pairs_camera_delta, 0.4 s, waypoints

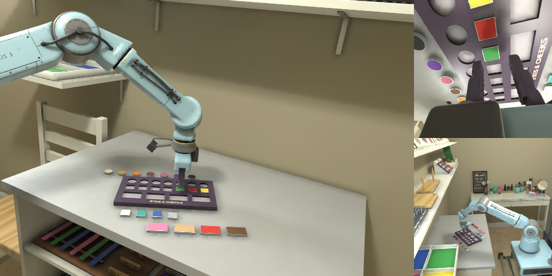R -76 116 935, -10 94 33, 7 34 -94, 33. Camera 478, 10 -94 -34

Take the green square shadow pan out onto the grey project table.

position x=-2 y=+20 z=+9 rotation rx=+0.2 ry=-0.4 rz=-0.2
